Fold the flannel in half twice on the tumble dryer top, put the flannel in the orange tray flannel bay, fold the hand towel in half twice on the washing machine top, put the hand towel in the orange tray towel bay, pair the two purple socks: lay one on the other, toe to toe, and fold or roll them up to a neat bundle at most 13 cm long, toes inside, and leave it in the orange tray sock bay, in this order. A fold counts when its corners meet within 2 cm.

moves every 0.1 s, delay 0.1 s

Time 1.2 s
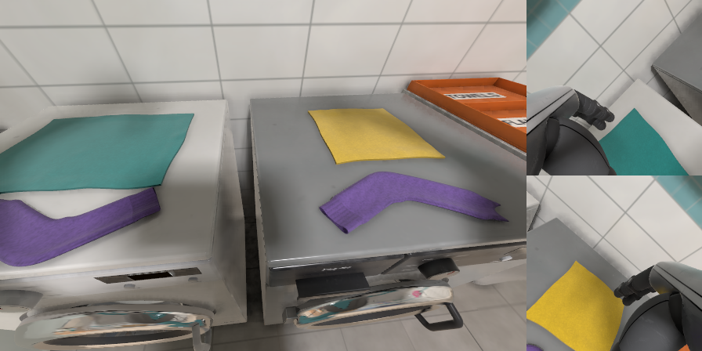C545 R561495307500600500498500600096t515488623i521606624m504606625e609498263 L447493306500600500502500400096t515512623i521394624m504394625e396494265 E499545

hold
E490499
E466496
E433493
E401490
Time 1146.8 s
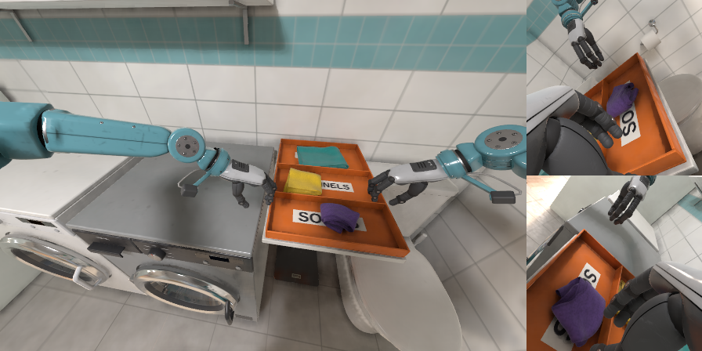C540 R581588331488599510405486528031t515523624i521570626m504570625e625539254 L494588329517599502402517489056t515489626i521416625m504420625e400524299 E509540

Lt499540482i500463484m500458485
Lt498524485i500477487
Lt500510491i500489492m500486491
Lt501504496m500494496
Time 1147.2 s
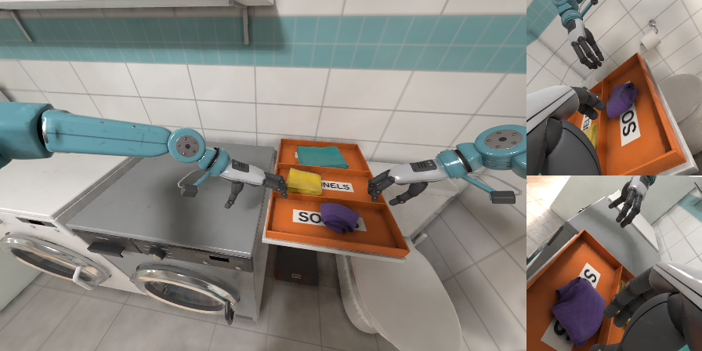C540 R581588331488599510405486528031t515523624i521570626m504570625e625539254 L494588329517599502402517489096t514533609i521373609m504374611e400524299 E509540

hold
R501500500 L503500500
R503499499 L508500501
R506498498 L514500502500501501500
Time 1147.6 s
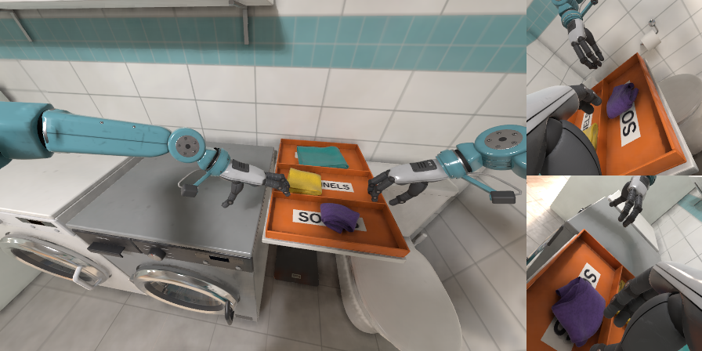C540 R581588331488599510405486528031t515523624i521570626m504570625e625539254 L495588329517599502402517489096t515536607i521370607m504370608e402524300 E509540

R509496497500500501500 L520499503
R511495497 L526498503500501502500
R513495496 L530498503500501502500
R514495495499500501500 L533499504500502502500
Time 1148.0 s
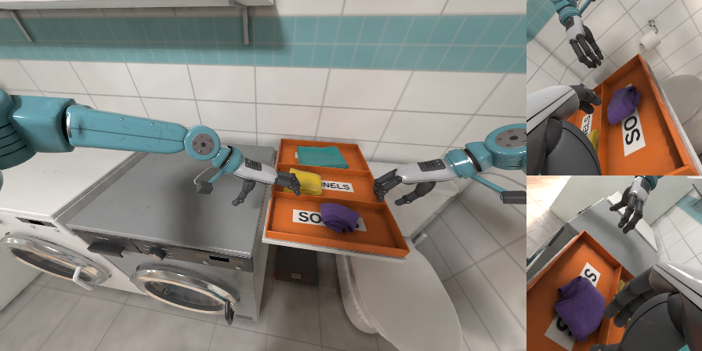C540 R585586330487599510405485528031t515523624i521570626m504570625e626538252 L504588330515599501402515491096t515536607i521370607m504370608e412522305 E509540

R514495495 L534500504500502502500e535497511
R513496496500500501500e502496496 L534501504500501502500
R514496496500500501500 L535501504500501502500
R514495495 L535500503500502502500
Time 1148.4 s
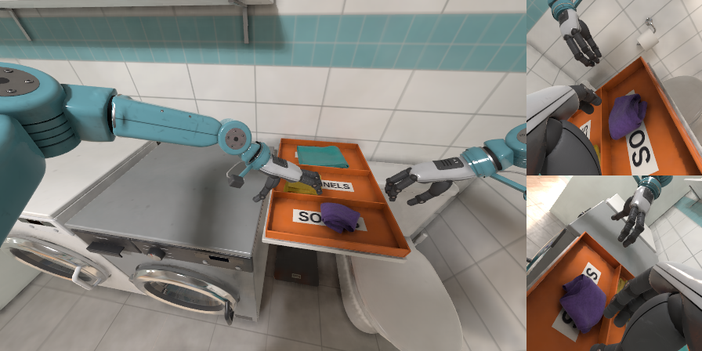C540 R591584327486599509405483528031t515523624i521570626m504570625e627537249 L519588332511599500401511493096t515536607i521370607m504370608e427521308 E509540

R513498495499501501500 L534500503500502502500
R513498496 L533500504501501502500
R514499494499500501500 L533501504501501502500
R514500494499500501500 L533502503500501502500e538505500
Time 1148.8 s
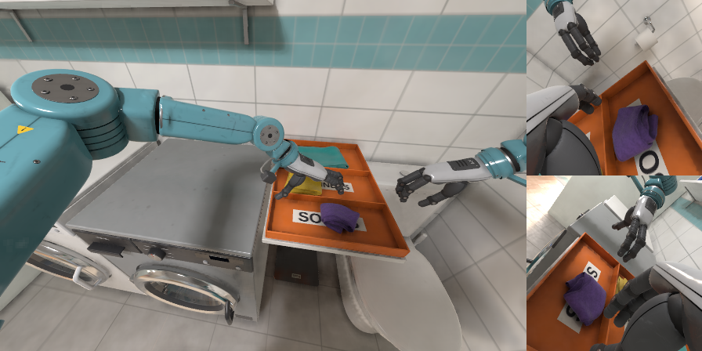C540 R596583325484598509406483529031t515523624i521570626m504570625e628538247 L533588333508600500400508495096t515536607i521370607m504370608e442525310 E509540

R514501494499500502500 L534504502500501503500
R514500495 L533506502501501503500
R513498495499501501500 L533507502501501502500
R512499495499501501500 L530510502500501502500e535524494
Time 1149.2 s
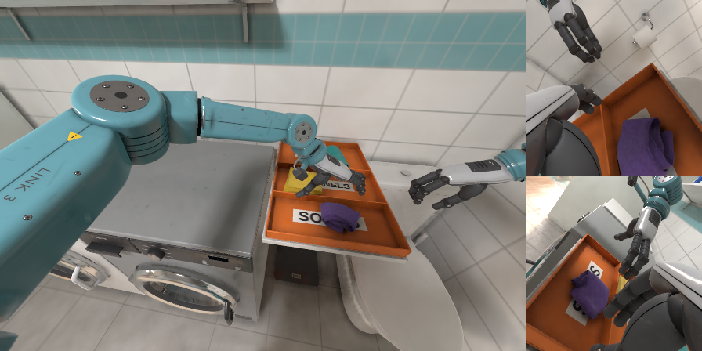C540 R602582322482598508406481529031t515523624i521570626m504570625e629538245 L547589334504600500400504497096t515536607i521370607m504370608e458528308 E509540

R511500496 L527511501500501502500
R508501497499500501500 L522511501500501502500e527521491
R505500497499500501500 L516508500
R503500499 L510505500501500501500
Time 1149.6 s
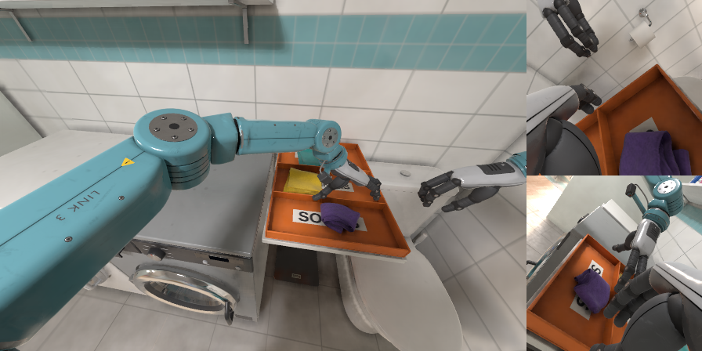C540 R606583321481598506407480530031t515523624i521570626m504570625e629538245 L558594334500600499400500499096t515536607i521370607m504370608e471537305 E509540

hold
R500500499
hold
hold
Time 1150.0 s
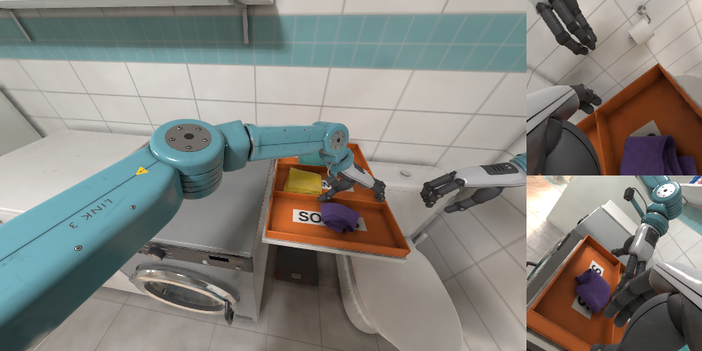C540 R607582321480598506407479530031t515523624i521570626m504570625e629538244 L559595334500600500400500499096t515536607i521370607m504370608e472537304 E509540

hold
L500503500e499506500
L500507500
L500511500
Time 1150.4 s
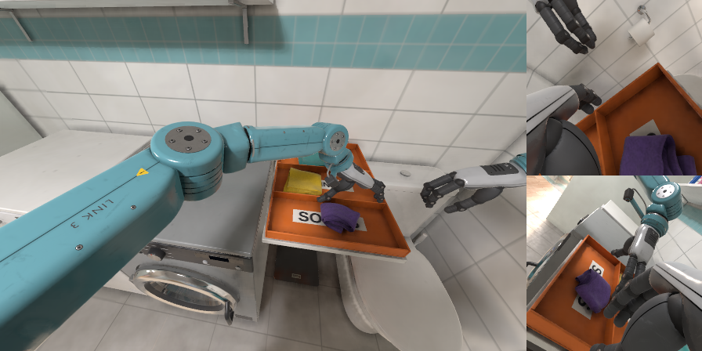C540 R607583321480598506407479530031t515523624i521570626m504570625e629538245 L559596334500600500400500499096t515536607i521370607m504370608e472540305 E509540

L500514499e499515501
L500517499
L499518500e500519499
L500516500
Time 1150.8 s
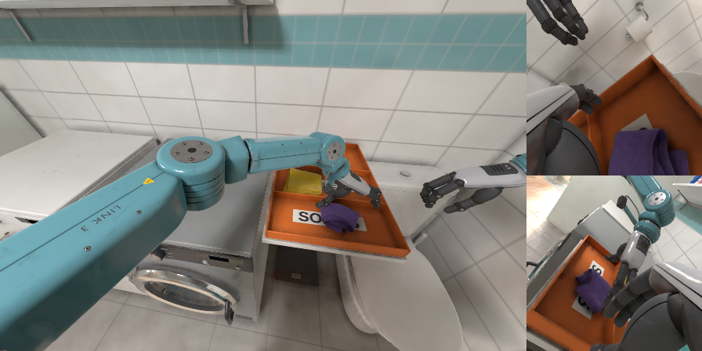C540 R607583321480598506407480530031t515523624i521570626m504570625e629538244 L559603334500600500400500499096t515536607i521370607m504370608e472546304 E509540

L500516499
L500517499
L499517499
L499513499
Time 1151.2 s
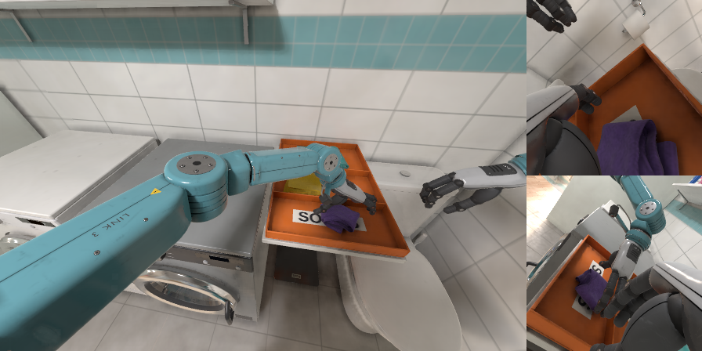C540 R607583321480598506407480530031t515523624i521570626m504570625e629539245 L559610334500600500400500499096t515536607i521370607m504370608e472551304 E509540

L499509499
hold
hold
hold
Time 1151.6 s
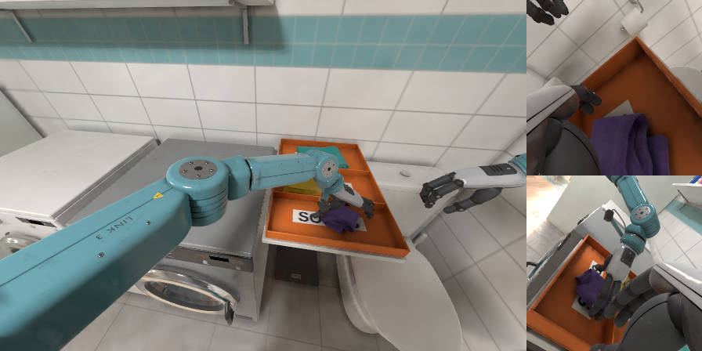C540 R607583321480598506407479530031t515523624i521570626m504570625e629539245 L559613333500600500400500499096t515536607i521370607m504370608e472553304 E509540

L500500500
Lt500498503i500503503m500503503
Lt500492507i500508507m500508507
L499500500t500488510i500512510m500512510
L497499499t500489508i500512509m500512509
L496499499t500492505i500512508m500512508e494504503
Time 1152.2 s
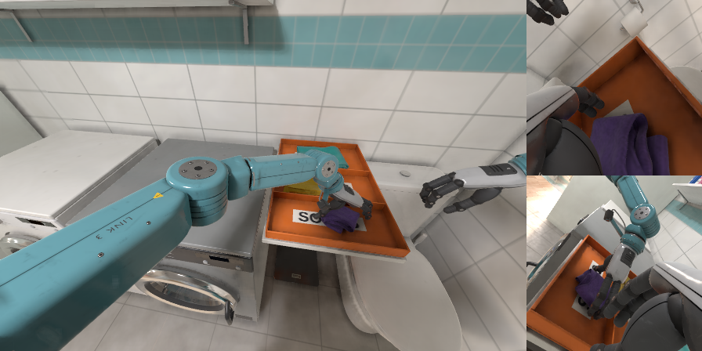C540 R607583321480598506407479530031t515523624i521570626m504570625e629539245 L559613333500600500400500499096t515527614i521379615m504379616e471552304 E509540

L496499500499500500500t500495503i500512508m500513508
L496500500t500496502i500512507m500512506
L497499500t500496502i500512505m500513503
L497499500t500495503i500512503m500511501
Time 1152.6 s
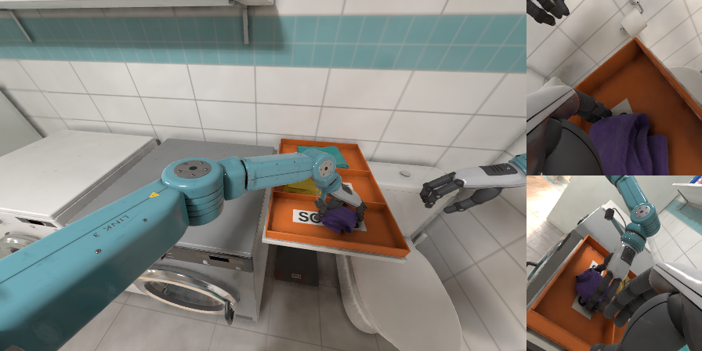C540 R607583321480598506407479530031t515523624i521570626m504570625e629539245 L557612333500600499400500499096t515520619i521393624m504394625e469553305 E509540

L497500500t500492504i500505501m500505500
L498500500t500491504i500499499m500504500
L499500499t500487503i500496498
Li500496498
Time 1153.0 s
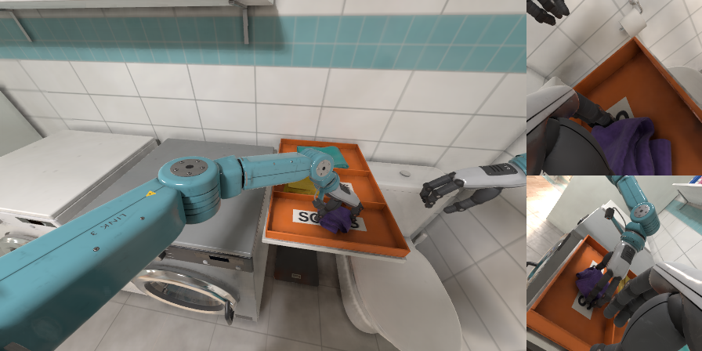C540 R607583321480598506407479530031t515523624i521570626m504570625e629539245 L556612333500600499400500499093t515512623i521405627m504402625e468553305 E509540

Lt500497501
Lt500498500
Li500492498
Lt500493501i500495499m500502500
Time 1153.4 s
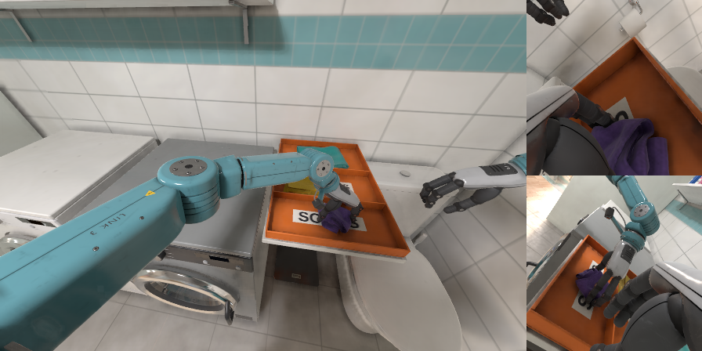C540 R607583321480598506407479530031t515523624i521570626m504570625e629539245 L556612333500600499400500499086t515505625i521405627m504403625e468553305 E509540

Lt500493501i500497499
Lm500502500
Lt500496500i500501500m500502500
Lt500497500i500501500m500502500
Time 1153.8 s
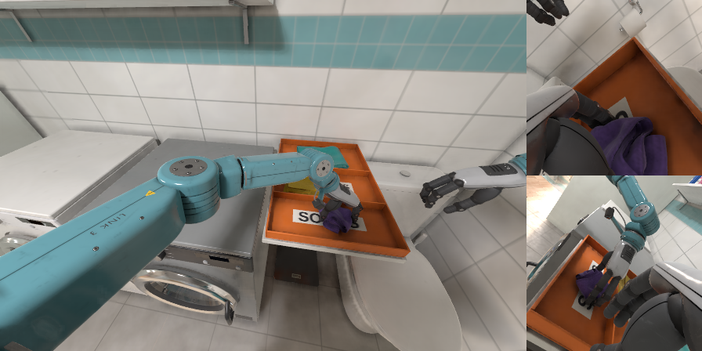C540 R607583321480598506407479530031t515523624i521570626m504570625e629539245 L556612333500600499400500499079t515497625i521401626m504405625e468553305 E509540

Lm500502500
Lm500502500
Lm500501500
L501500500t500509499i500493498m500493498
L502500500t500523494i500482492m500483495
L503500500501500500500t503529490i500477488m500472490
L503500500t500526488i500484490
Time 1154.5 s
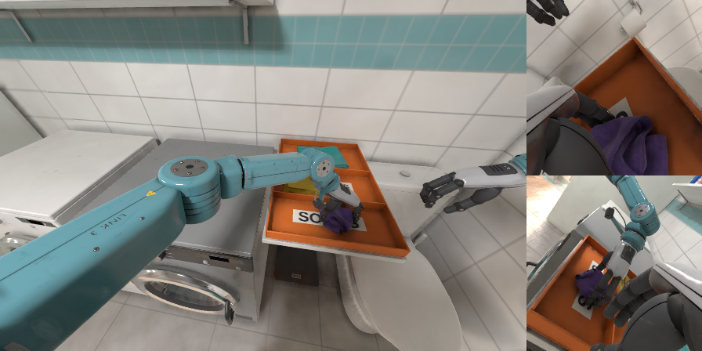C540 R607583321480598506407479530031t515523624i521570626m504570625e629539245 L556612333500600499400500499096t515510623i521391622m504396623e469553305 E509540

Lt500515491i501489492m500485492
Lt497507495m500494496
Lt499502498i500497498m500497498
hold
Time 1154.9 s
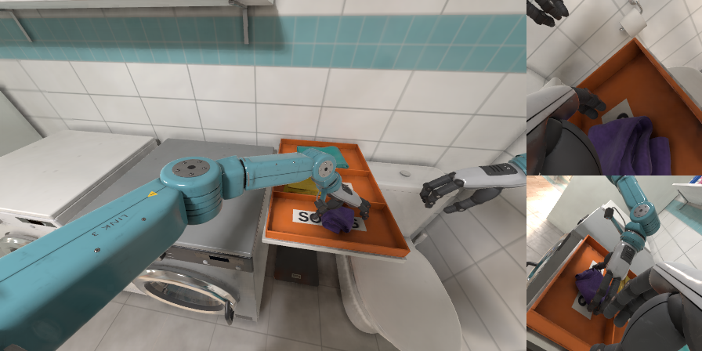C540 R607583321480598506407479530031t515523624i521570626m504570625e629539245 L557612333500600500400500499096t515530613i521376612m504376613e469553305 E509540

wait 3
L500497501
L499493501
L499488501
L498485501
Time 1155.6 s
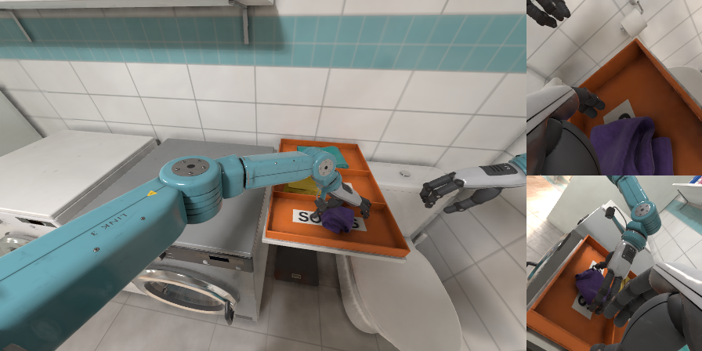C540 R607583321480598506407479530031t515523624i521570626m504570625e629539245 L557610333500600500400500499096t515530612i521376612m504376613e469552305 E509540

L497483501500501500500
L497483501
L497483502
L497483501
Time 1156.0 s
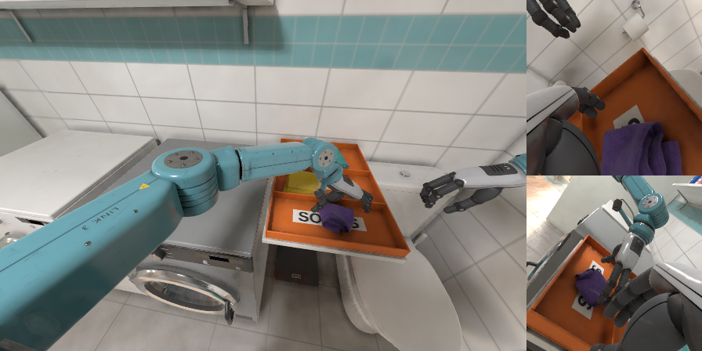C540 R607583321480598506407479530031t515523624i521570626m504570625e629539245 L556603334500600500400500499096t515530612i521376612m504376613e467548307 E509540

L497483501
L498483500
L498486500
L499491500
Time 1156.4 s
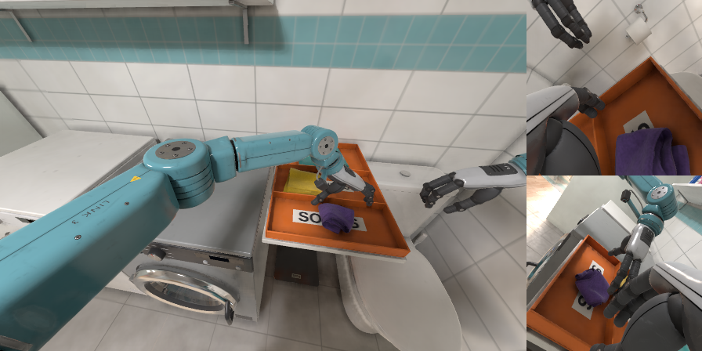C540 R607583321480598506407479530031t515523624i521570626m504570625e629539245 L555596334500600500400500499096t515530612i521376612m504376613e465545307 E509540

L499495501
hold
L500500500
hold
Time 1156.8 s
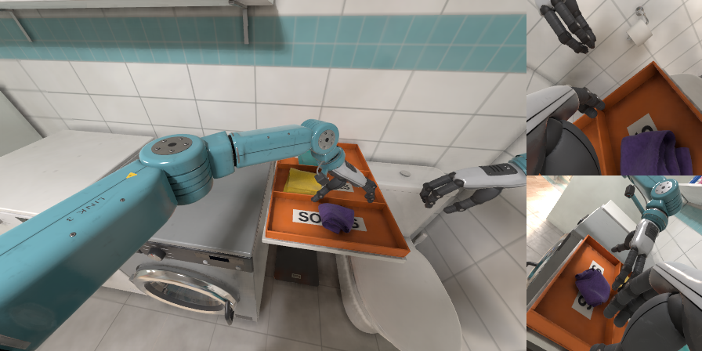C540 R607583321480598506407479530031t515523624i521570626m504570625e629539245 L554594334500600500400500499096t515530612i521376612m504376613e465544308 E509540

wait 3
L496497502500499500500
L490494505
L483490508500498499500
L479487509499497499500
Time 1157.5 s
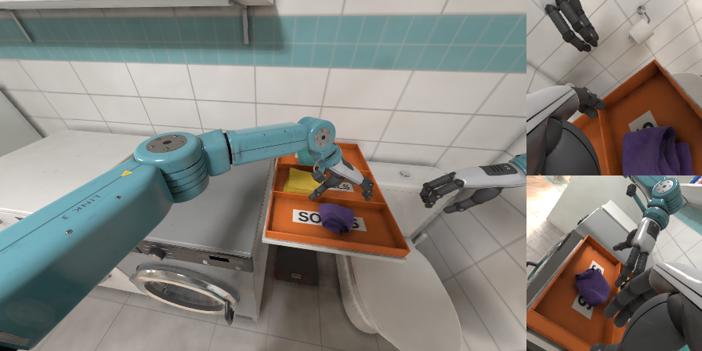C540 R607583321480598506407479530031t515523624i521570626m504570625e629539245 L550592336500600500400500498096t515530612i521376612m504376613e461543309 E509540

L477486509499497500500
L477486509500497500500
L477486510500497500500
L477486510500497500500e480489503
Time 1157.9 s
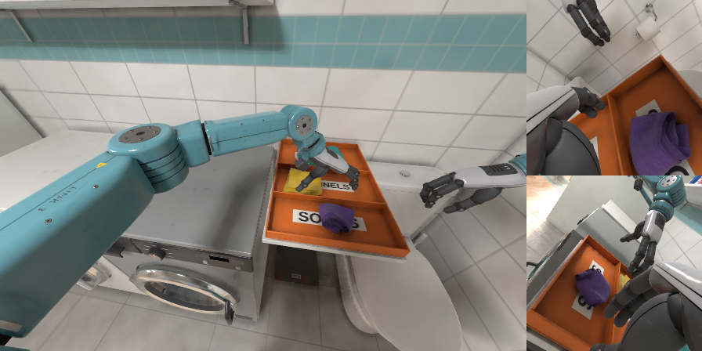C540 R607583321480598506407479530031t515523624i521570626m504570625e629539245 L541586340501600500400501493096t515530612i521376612m504376613e451540311 E509540

L476487510499497500500
L477488510499497500500
L481490508
L488491505500499501500
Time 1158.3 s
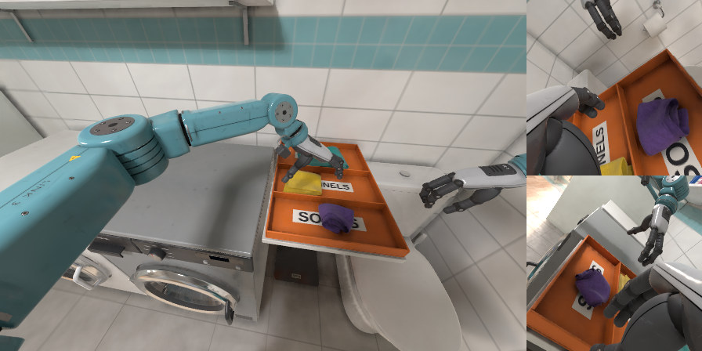C540 R607583321480598506407479530031t515523624i521570626m504570625e629539245 L531581344501600499401501489096t515530612i521376612m504376613e443538312 E509540

L494495502
hold
hold
hold
L500500500
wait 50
L496500503500499499500
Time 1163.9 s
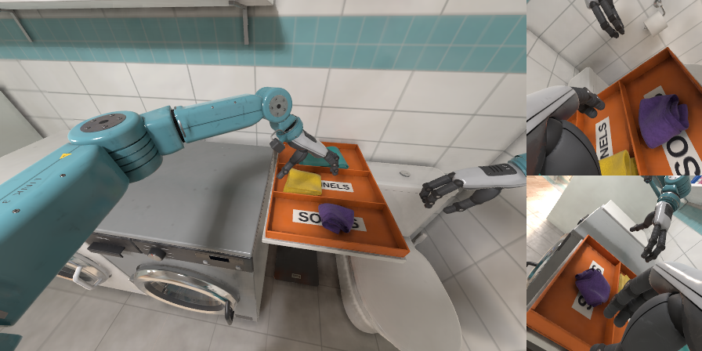C540 R607583321480598506407479530031t515523624i521570626m504570625e629539245 L530579345500600500401500489096t515530612i521376612m504376613e442537312 E509540

L492501506500498499500
L485501510500497499500
L481500513501497499500
L476500516501496498500
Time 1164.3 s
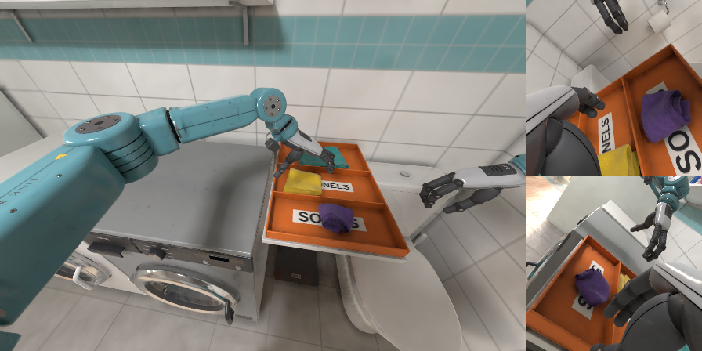C540 R607583321480598506407479530031t515523624i521570626m504570625e629539245 L525580348502600500401501485096t515530612i521376612m504376613e437538312 E509540

L473501517500495498500e478501499
L471502518500495498500
L472502518501495498500
L472504517501495498500
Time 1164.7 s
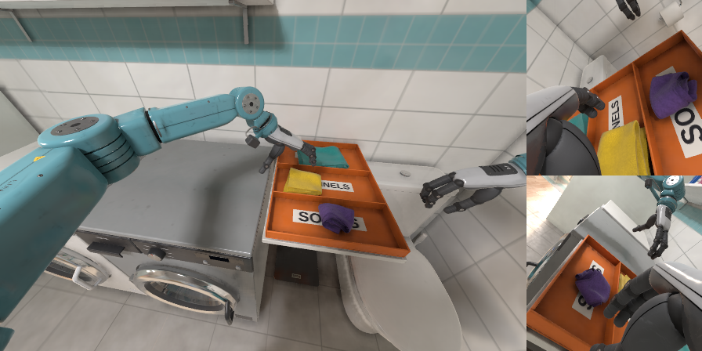C540 R607583321480598506407479530031t515523624i521570626m504570625e629538244 L514580355505600501402505478096t515530612i521376612m504376613e428539311 E509540

L472506517501494498500
L473508518500494499500
L475510518500495499500
L478512516500495499500e488505497
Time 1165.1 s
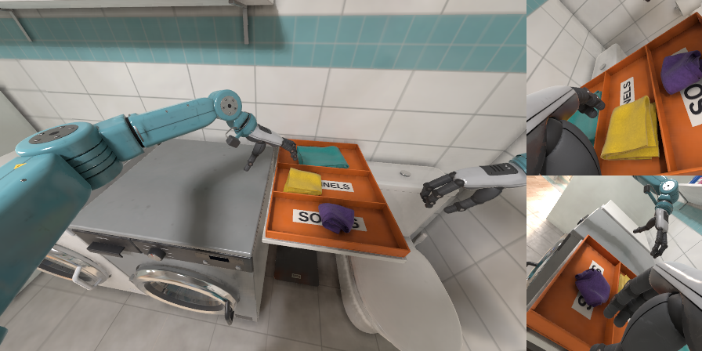C540 R607583321480598506407479530031t515523624i521570626m504570625e629539245 L502582363507600502405507471096t515530612i521376612m504376613e421542310 E509540

L481512513501495499500
L485510509501497499500
L491507506500498499500
L495504503
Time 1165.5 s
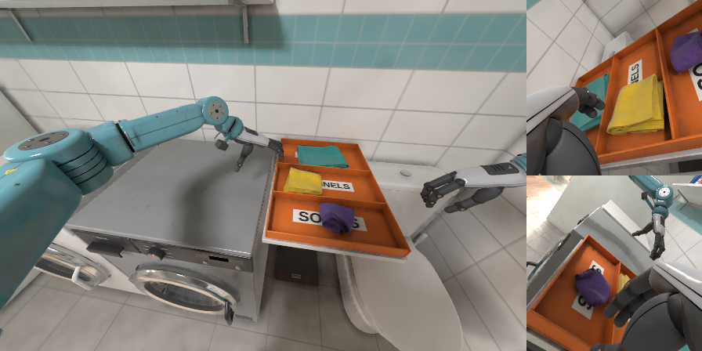C540 R607582320480598506407479530031t515523624i521570626m504570625e629538244 L495587367509600503407509465096t515530612i521376612m504376613e418543309 E509540

hold
hold
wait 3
L501500500
hold
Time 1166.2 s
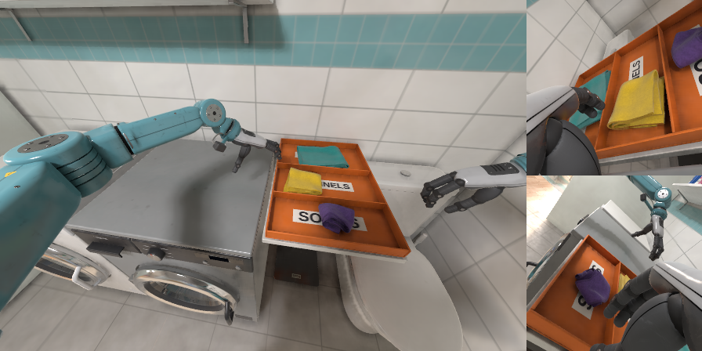C540 R607582320480598506407479530031t515523624i521570626m504570625e629538244 L494587368509600503407509465096t515530612i521376612m504376613e417544309 E509540

L501500500
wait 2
Rt500497500i500503500m500503500
Rt500492500i500508500m500508500
Rt500486500i500514500m500514500
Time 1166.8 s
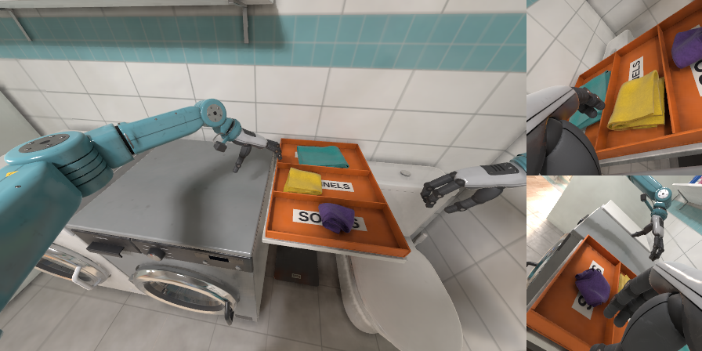C540 R607582320480598506407479530034t515522624i521571626m504571625e629538244 L495587368509600503407509465096t515530612i521376612m504376613e418544309 E509540

Rt500483500i500517500m500517500
Rt500482500i500518500m500518500
Rt501483500i500517500m500518500
Rt501482498i500517498m500518500
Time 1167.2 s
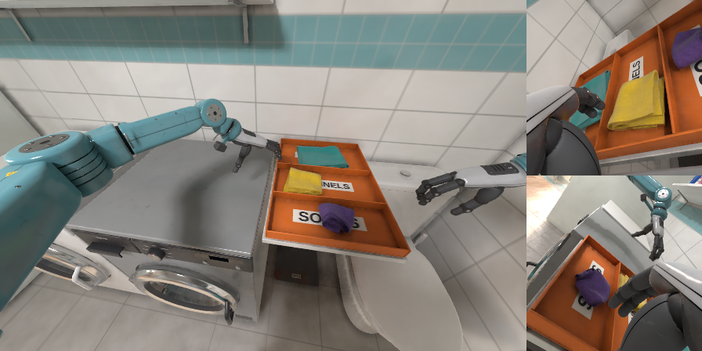C540 R607582320480598506407479530073t515503624i521592626m504591625e629538244 L495587368509600503407509465096t515530612i521376612m504376613e418544309 E509540

Rm500512500
Rt500493499
hold
hold
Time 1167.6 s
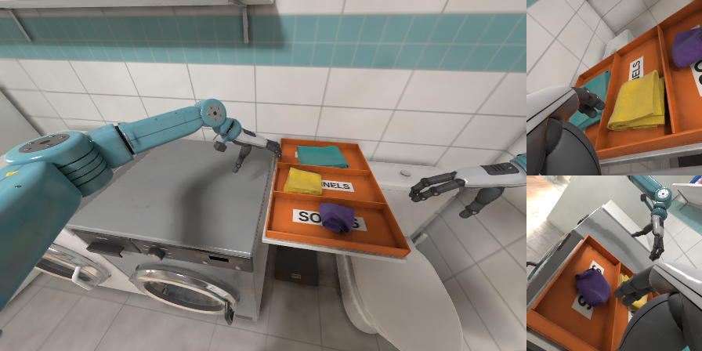C540 R607582320480598506407479530096t515488623i521606624m504606625e629538244 L495587368509600503407509465096t515530612i521376612m504376613e418544309 E509540

hold
hold
hold
hold
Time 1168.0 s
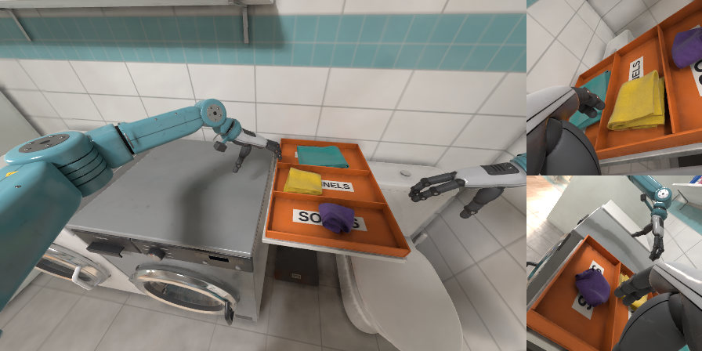C540 R607582320480598506407479530096t515488623i521606624m504606625e629538244 L495587368509600503407509465096t515530612i521376612m504376613e418544309 E509540

hold
hold
hold
hold
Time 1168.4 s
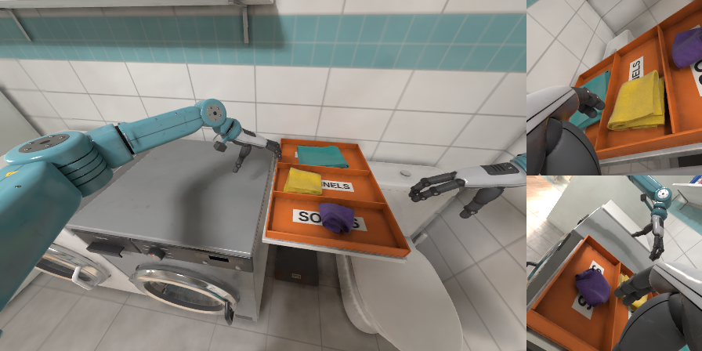C540 R607582320480598506407479530096t515488623i521606624m504606625e629538244 L495587368509600503407509465096t515530612i521376612m504376613e418544309 E509540

done
